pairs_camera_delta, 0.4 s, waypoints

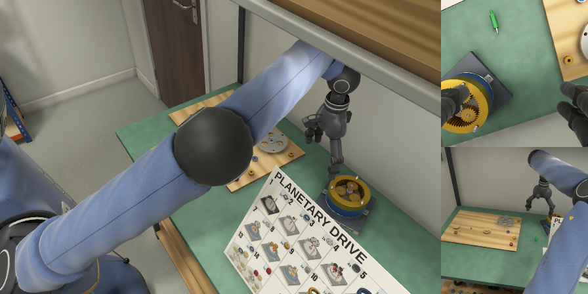R 303 22 977, 3 71 70, -15 -69 71, 124, tips 0 -74 176, 15 72 178, -15 73 178. Base. Camera 844, -2 -71 -71

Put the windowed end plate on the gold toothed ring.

position x=-89 y=-60 z=+119 rotation rx=+0.3 ry=-8.6 rz=-8.4 grip=+1 thumb thumb_x=+0 thumb_y=+0 thumb_z=+0 index index_x=+0 index_y=+0 index_z=+0 middle middle_x=+0 middle_y=+0 middle_z=+0 | base forward=+0 left=+0 turn_left=+0.0
